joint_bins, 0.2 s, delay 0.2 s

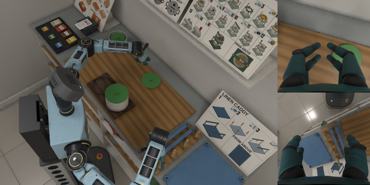R joints 103 62 -81 112 -77 106 143, 420 -249 275, 0 0 -100, 0 100 0, 112, tips 19 -66 131, 19 66 131, -19 66 131, -19 -66 131. L joints 67 67 -70 84 -119 74 -32, 565 483 107, 31 26 -91, 63 -78 -1, 15, tips 19 15 131, 19 -16 131, -19 -16 131, -19 16 131. Torso joints 680. Base. Camera 189 -650 1492, 17 53 -83, 97 -25 4

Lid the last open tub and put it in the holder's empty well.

128 128 128 128 128 128 128 255 128 128 128 128 128 128 128 128 128 128 128 128 129 108 121 118 121 128 140 33 128 128 128 128 128 128 128 128 128 128 128 128 128 128 128 128
